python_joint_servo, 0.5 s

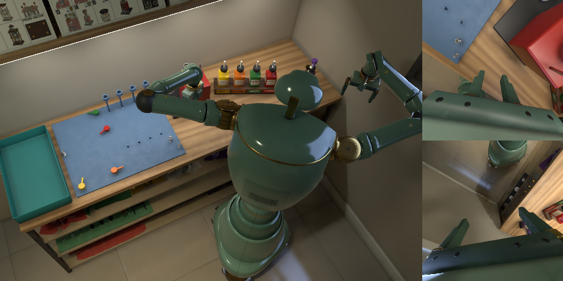R joints 125 57 -94 114 -112 127 -166, 397 -261 1186, 0 0 -100, 0 100 0, 110. L joints 72 112 -78 136 115 -91 -54, 247 449 998, 0 0 -100, 96 -28 0, 36. Torso joints 353. Base. Camera -859 38 2451, 53 15 -83, 32 -95 4
right.servo_j([2.187, 0.993, -1.647, 1.997, -1.957, 2.216, -2.895])
right.gripper.move(0.110)
left.servo_j([1.252, 1.951, -1.356, 2.369, 2.015, -1.582, -0.945])
left.gripper.move(0.036)
torso.move(0.353)
base.move(0.000, 0.000, 0.000)

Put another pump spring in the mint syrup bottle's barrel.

right.servo_j([2.184, 0.993, -1.648, 1.999, -1.959, 2.212, -2.892])
left.servo_j([1.323, 2.223, -1.828, 2.382, 1.651, -1.226, -1.201])
torso.move(0.354)
